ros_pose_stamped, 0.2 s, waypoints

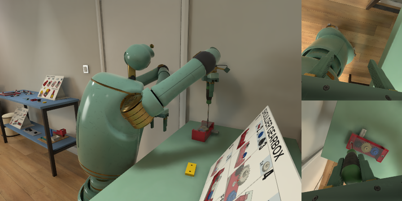R 591 -34 219, 1 0 -100, -24 -97 0, 29. L 308 36 30, -1 1 -100, 63 -78 -1, 75. Base. Camera 12 -831 399, 27 94 -22, 96 -28 -2
right_pose: {position: {x: 0.5915, y: -0.0342, z: 0.2194}, orientation: {x: -0.993, y: 0.119, z: -0.006, w: 0.001}}
right_gripper: {position: 0.0291}
left_pose: {position: {x: 0.3079, y: 0.0358, z: 0.0296}, orientation: {x: -0.943, y: -0.332, z: 0.001, w: 0.006}}
left_gripper: {position: 0.0751}
base: {forward: 0.0000, left: 0.0000, turn_left: 0.000}

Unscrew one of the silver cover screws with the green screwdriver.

right_pose: {position: {x: 0.5919, y: -0.0343, z: 0.2168}, orientation: {x: -0.998, y: 0.058, z: -0.006, w: -0.003}}
right_gripper: {position: 0.0201}
left_pose: {position: {x: 0.3082, y: 0.0359, z: 0.0295}, orientation: {x: -0.943, y: -0.332, z: 0.001, w: 0.006}}
